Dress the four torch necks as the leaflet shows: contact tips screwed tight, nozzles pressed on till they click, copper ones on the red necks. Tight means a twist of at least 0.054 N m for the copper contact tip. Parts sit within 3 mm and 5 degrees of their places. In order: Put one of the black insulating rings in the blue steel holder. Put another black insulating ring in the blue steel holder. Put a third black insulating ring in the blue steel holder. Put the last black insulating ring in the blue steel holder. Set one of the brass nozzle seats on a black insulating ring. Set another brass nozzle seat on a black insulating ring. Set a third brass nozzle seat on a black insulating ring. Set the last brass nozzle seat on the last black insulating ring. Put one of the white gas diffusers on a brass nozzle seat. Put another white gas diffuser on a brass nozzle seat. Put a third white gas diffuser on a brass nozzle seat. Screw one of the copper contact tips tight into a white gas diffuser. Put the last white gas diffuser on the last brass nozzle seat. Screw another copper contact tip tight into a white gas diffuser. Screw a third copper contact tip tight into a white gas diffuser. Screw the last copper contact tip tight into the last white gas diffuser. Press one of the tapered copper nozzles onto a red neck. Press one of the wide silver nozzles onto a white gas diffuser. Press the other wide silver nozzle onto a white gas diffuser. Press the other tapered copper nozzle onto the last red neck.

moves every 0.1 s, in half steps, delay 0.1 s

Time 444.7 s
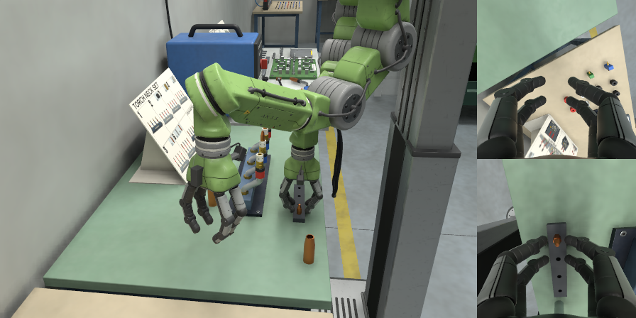C527 R537654486498600500401498516026t519479647i518521646m482521647r482479646e573570551 L485610406491599494580503440034t518525647i518475646m482475646r482525646e549571453

hold
Rt500503500i500498500m500496500r500502500
Rt500505500i500496500m500494500r500504500
Rt500505500i500496500
Rt500505500i500496500m500499499r500504500
Rt500505500i500496500r500504500
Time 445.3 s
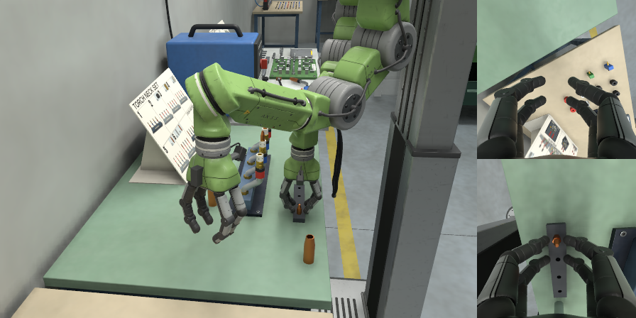C527 R537654486498600500401498516018t519484647i518517646m482519648r482483646e573570551 L485610406491599494580503440034t518525647i518475646m482475646r482525646e549570453

Rt500505500i500496500r500504500
Rt500505500i500496500r500504500
Rt500505500i500496500r500504500
Rt500500499i500501500r500504500
Rt500499500r500504501
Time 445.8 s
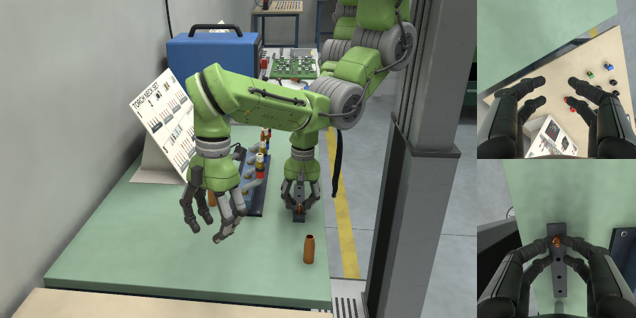C527 R537654486498600500401498516008t519490647i518514647m482518646r482488646e573570551 L485610406491599494580503440034t518525647i518475646m482475646r482525646e549570453

Rr500504500
Rr500505500
Rt500502499i500498499m500499500r500502499
Rt500505498i500493498m500494499r500506498
Rt500509496i500488495m500489496r500510495
